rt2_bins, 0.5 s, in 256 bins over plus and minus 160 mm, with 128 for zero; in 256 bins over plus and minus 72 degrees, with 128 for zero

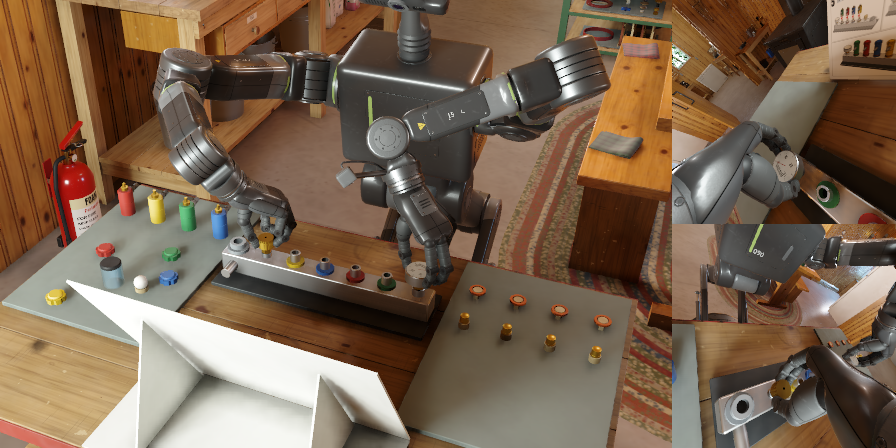R 509 -116 85, 0 -1 -100, -69 72 0, 19, tips 15 30 124, 24 63 125, 6 64 125, -10 42 57, -22 41 52. L 509 164 96, 0 0 -100, -51 -86 0, 40, tips 16 -19 124, 24 -74 125, 6 -75 125, -10 -41 57, -22 -41 51. Base. Camera 1540 442 896, -77 -32 -56, -38 92 0

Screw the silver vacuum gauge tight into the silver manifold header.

0 128 128 128 128 128 69 245 128 128 128 128 128 128 128 128 128 128 129 127 128 129 127 128 128 128 128 128 69 188 128 128 128 128 128 128 128 128 128 127 127 127 128 128 128 128 128 128
